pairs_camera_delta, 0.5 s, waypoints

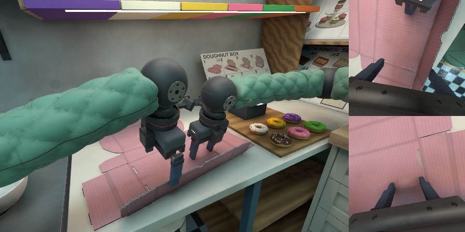R 85 111 575, -11 79 60, 83 -26 49, 60. L -33 113 443, -7 83 56, 55 49 -67, 110. Base. Camera 354, -4 -91 -40

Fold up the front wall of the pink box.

R: position x=+2 y=+16 z=+4 rotation rx=-0.9 ry=-0.1 rz=-0.8 grip=+1 | L: position x=-17 y=-10 z=+25 rotation rx=+0.5 ry=-0.3 rz=+0.4
